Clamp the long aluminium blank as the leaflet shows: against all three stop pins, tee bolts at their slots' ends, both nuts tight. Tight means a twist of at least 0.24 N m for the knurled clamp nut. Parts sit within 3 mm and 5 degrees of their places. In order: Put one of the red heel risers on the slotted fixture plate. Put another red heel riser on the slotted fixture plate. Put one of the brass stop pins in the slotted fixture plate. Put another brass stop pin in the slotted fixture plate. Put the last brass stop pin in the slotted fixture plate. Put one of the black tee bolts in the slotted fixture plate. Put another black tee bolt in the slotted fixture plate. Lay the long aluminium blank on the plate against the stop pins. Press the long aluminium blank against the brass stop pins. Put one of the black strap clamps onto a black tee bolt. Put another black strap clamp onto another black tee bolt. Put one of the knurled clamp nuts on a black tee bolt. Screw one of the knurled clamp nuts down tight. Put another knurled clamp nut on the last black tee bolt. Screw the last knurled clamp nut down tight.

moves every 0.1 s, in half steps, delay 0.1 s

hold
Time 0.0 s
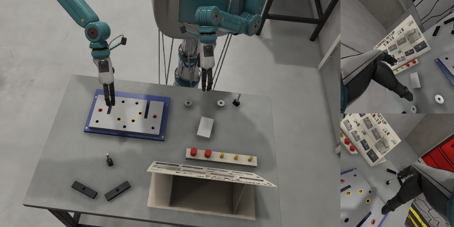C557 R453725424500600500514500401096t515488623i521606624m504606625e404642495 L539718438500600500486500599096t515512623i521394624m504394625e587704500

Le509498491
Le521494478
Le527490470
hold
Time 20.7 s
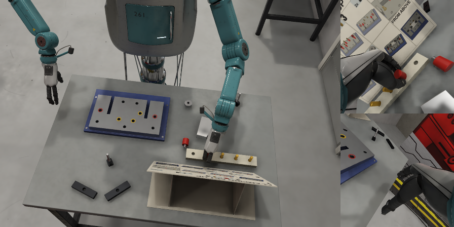C557 R388763450500600500497500400096t515488623i521606624m504606625e352674523 L550782387500600499529501596029t515476624i521433625m504432625e578726479

Lt500496500i500503500m500503500
Lm500501500
Lt501493499i500504499m500502500
Lt501490498i500506498m500502499
hold
Lt501490497i499507498m500503499
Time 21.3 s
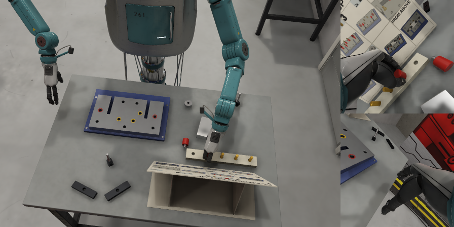C557 R388763450500600500497500400096t515488623i521606624m504606625e352674523 L550782388500600499529500596022t515473624i522436625m504435624e578726479

hold
Lt501490498
hold
hold
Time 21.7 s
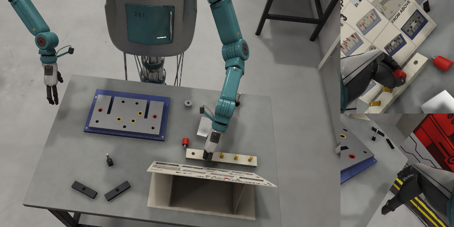C557 R388763450500600500497500400096t515488623i521606624m504606625e352674523 L550782388500600499529500596021t515472624i521436625m504436624e578726479

L498498499
L498496499t500492498i500506499m500501500
L500492500i500505499
L501488498t500494499i500504499m500501500
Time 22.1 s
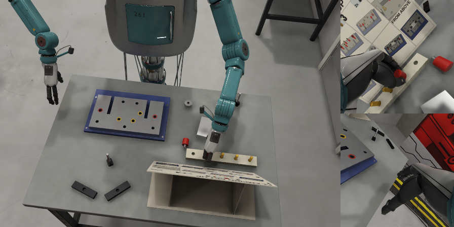C557 R388763450500600500497500400096t515488623i521606624m504606625e352674523 L550781388500600499529500596022t515472624i521436625m504435625e578726479

L500486500t501495499m500501500
L500484500t501496499i500503499
L502486501t501497499m500500499
L501490498i500502500
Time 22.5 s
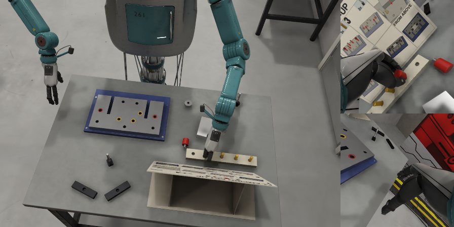C557 R388763450500600500497500400096t515488623i521606624m504606625e352674523 L550778388500600499529501596023t515473624i521435625m504435625e579725479

L501492498
L498494499t500493499i499505499m500501500
Lt500492498i499507498m500502500
L500498500t500492498m500503500
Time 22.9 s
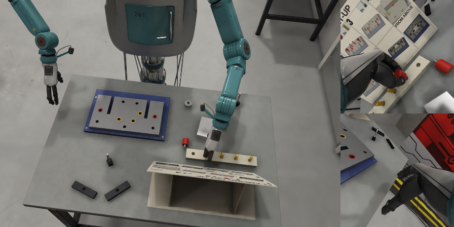C557 R388763450500600500497500400096t515488623i521606624m504606625e352674523 L550777387500600499529500596022t515472624i521435626m504435625e579725479

hold
Lt501494499i500505499
Lt501495499i500504499m500502499
Lt501496499m500501499
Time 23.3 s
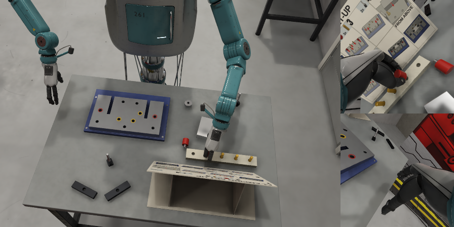C557 R388763450500600500497500400096t515488623i521606624m504606625e352674523 L550777387500600499529501596022t515473624i521436626m504436625e579725479

Lt500496500i500503499m500501500
Lt500497499
hold
Lt500497499
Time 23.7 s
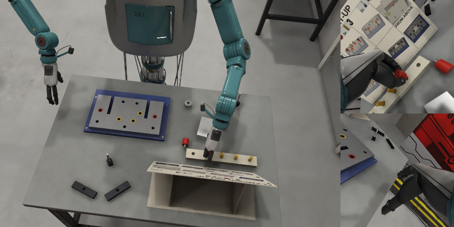C557 R388763450500600500497500400096t515488623i521606624m504606625e352674523 L550777387500600499529500596023t515473624i521436626m504436625e579725479

hold
Lt500494499i500503499
Li500504499m500501499
hold
hold
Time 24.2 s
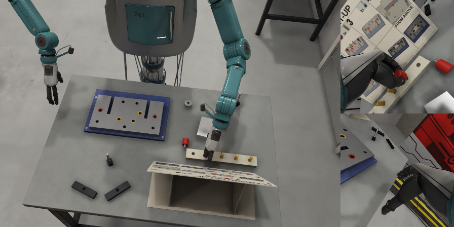C557 R388763450500600500497500400096t515488623i521606624m504606625e352674523 L550777387500600499529500596022t515473624i522436625m504436625e579725479

hold
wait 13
L500490500
L499480502
L492472504
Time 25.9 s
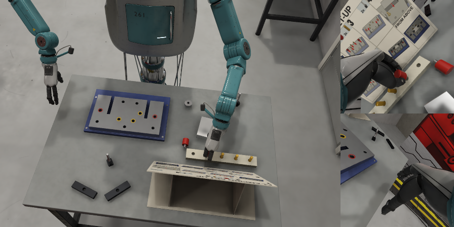C557 R388763450500600500497500400096t515488623i521606624m504606625e352674523 L550775387500600499529501596022t515473624i522436625m504435625e580725479

L483468507
L465470514
L450474521
L441482527500506500500
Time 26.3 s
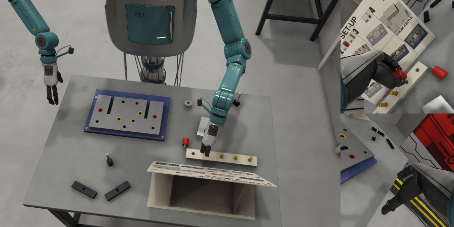C557 R388763450500600500497500400096t515488623i521606624m504606625e352674523 L543770390500600499529501596022t515473624i522436625m504435625e580725480

L440488529498510499500
L439494527498510499500t502495499i499504499m500502499
L437498526498508499500e486508502
L440500526500508500500
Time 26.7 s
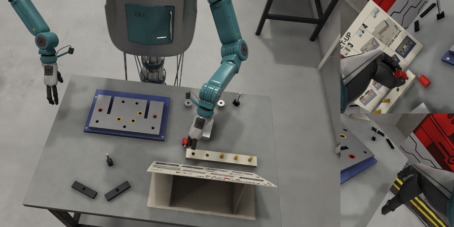C557 R388763450500600500497500400096t515488623i521606624m504606625e352674523 L530768396501600498535502594022t516473624i521436625m504436624e577728481

L444498526500508500500t500494499i500505499
L443498528500506500500t500493499
L440498526498506499500
L440500526498506499500t500494499
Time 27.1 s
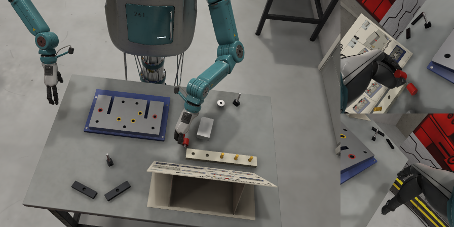C557 R388763450500600500497500400096t515488623i521606624m504606625e352675523 L518768402502600497540502592022t515473625i521436626m504436624e572730481

L440498526497506500500t500496499i499503499
L440498529499506502500t500497499m501500500
L439498527500508500500i500502499
L437498526498508499500t500497500
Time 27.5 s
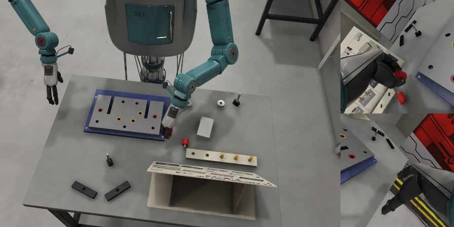C557 R388763450500600500497500400096t515488623i521606624m504606625e352675523 L504768408502600496545503589023t515473624i521436625m505435625e566732482

L438498525498506499500t500496499i500503499
L441500527498506499500t500493499i500504499m500501500
L441500527498506499500
L440500526498506499500t500494499
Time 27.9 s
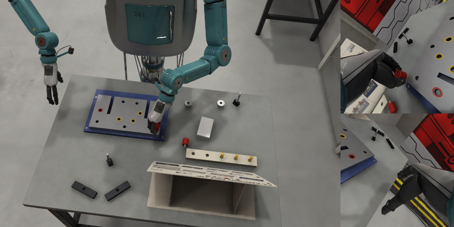C557 R388763450500600500497500400096t515488623i521606624m504606625e352675523 L492768413502600495548504588022t515473625i521436625m505435625e559734482

L441500524500506500500t500496499
L440498526499506502500t500497499i499503499
L441498527497506500500i499502500
L440500529498506499500
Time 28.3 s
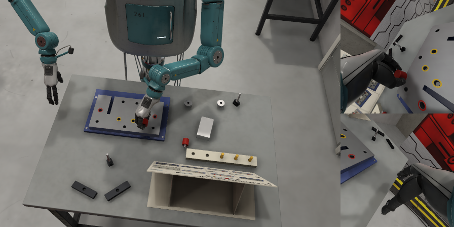C557 R388763450500600500497500400096t515488623i521606624m504606625e352675523 L480768418502600494552505585023t515473624i521435625m505435625e551735482

L441500527498506499500t501496499i500503499
L440498526498506499500
L441498527498508499500
L441498527t500495499
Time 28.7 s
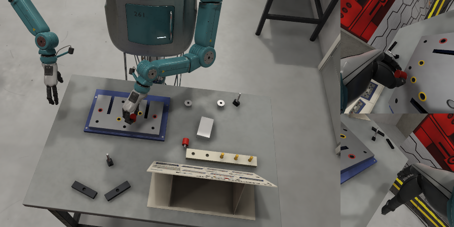C557 R388763450500600500497500400096t515488623i521606624m504606625e352675523 L467768424503600492556505583023t515473624i521436625m505435625e542736483

L441500527499506502500t500494498i500504499m500502499e471490489
L441498527499508502500t500493498i500505499e480480473
L443498525498508499500e480474466
L443498525498506499500t501491498i500507498m500503499e473470469
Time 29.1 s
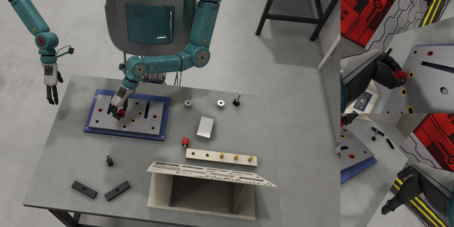C557 R388763450500600500497500400096t515488623i521606624m504606625e352674523 L455768429503600491560506580022t515473624i521436625m505435625e536732479

L441498527500506500500t501490498e470468469
L439500530498510499500e467466471
L440502529498512499500e464464474
L444502524497508500500e461466482
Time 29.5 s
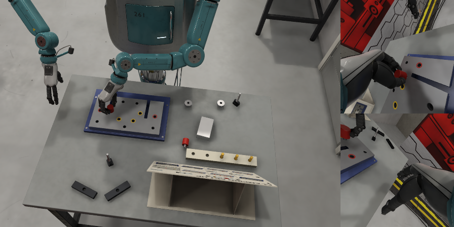C557 R388763450500600500497500400096t515488623i521606624m504606625e352674523 L442768435503599490565506576021t515472624i522436625m505436625e529725473

L448504522499504502500t501492498i499505499e459470488
L457508519t501493499e463476493
L468512514t501494499i499504499e469480495
L481514509m500502500
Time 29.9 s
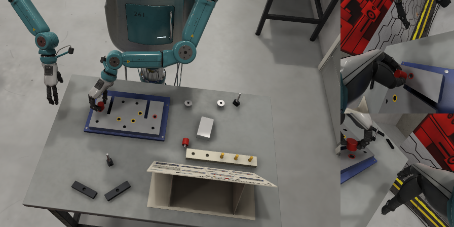C557 R388763450500600500497500400096t515488623i521606624m504606625e352675523 L432771439503599489566507575022t515473624i521436625m504436625e521719471

L491512506t500495499i500503499m500501500
L496508502t500496499
Lt500497500i500502500
hold
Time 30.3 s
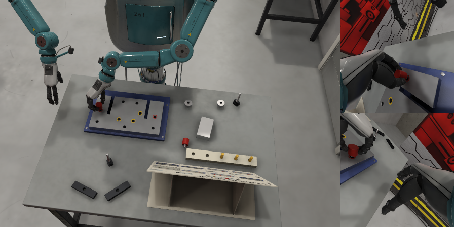C557 R388763450500600500497500400096t515488623i521606624m504606625e352675523 L431772439502599489566507575023t515473625i521436625m504436625e520719472

Lt500497500m499500500
Lt500498499
L502500501501500498500i500502499
L500500500500500497500m501500500
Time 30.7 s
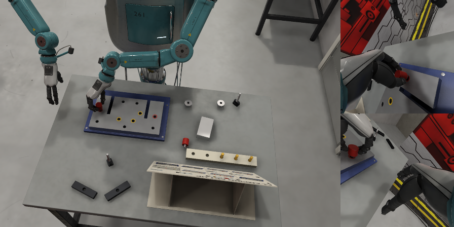C557 R388763450500600500497500400096t515488623i521606624m504606625e352675523 L432772439503599489566506575023t515474625i521436626m503435625e520720472

L500500500498500496500i500501500
L500502500499500494500t500496500
L499504502499500494500t500494499i500503499m500502499
L499506502499500494500
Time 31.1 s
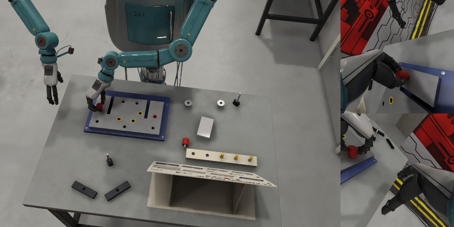C557 R388763450500600500497500400096t515488623i521606624m504606625e352675523 L431772439506599488567505575023t515473625i521436626m504435625e518719472

L500510500t500495499
L500498500500500500500t500497500
L500496500500500500500
Lt501496499i499502500
